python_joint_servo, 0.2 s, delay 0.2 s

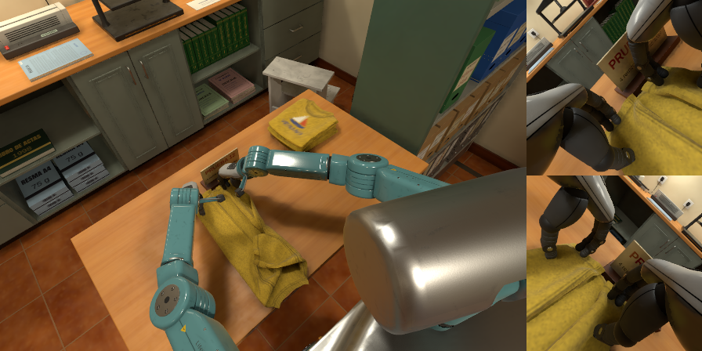R joints 72 6 -69 49 44 -51 33, 674 -39 27, -1 7 -100, 97 24 0, 40, tips 15 19 125, 21 75 125, 4 74 125. L joints 75 7 -72 42 52 -46 25, 692 74 22, -2 -7 -100, -97 24 0, 39, tips 15 -20 125, 21 -74 125, 4 -74 126. Torso joints 283. Base. Camera 113 208 880, 50 -34 -80, -61 -79 -5
right.servo_j([1.260, 0.110, -1.209, 0.854, 0.760, -0.884, 0.573])
right.gripper.move(0.040)
right.move_thumb(0.015, 0.019, 0.125)
right.move_index(0.021, 0.075, 0.125)
right.move_middle(0.004, 0.074, 0.125)
left.servo_j([1.300, 0.128, -1.252, 0.729, 0.907, -0.803, 0.445])
left.gripper.move(0.039)
left.move_thumb(0.015, -0.020, 0.125)
left.move_index(0.021, -0.074, 0.125)
left.move_middle(0.004, -0.074, 0.126)
torso.move(0.283)
base.move(0.000, 0.000, 0.000)

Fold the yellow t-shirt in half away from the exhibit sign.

right.servo_j([1.253, 0.099, -1.210, 0.831, 0.757, -0.867, 0.567])
left.servo_j([1.293, 0.112, -1.250, 0.694, 0.911, -0.784, 0.426])
left.move_index(0.021, -0.073, 0.125)
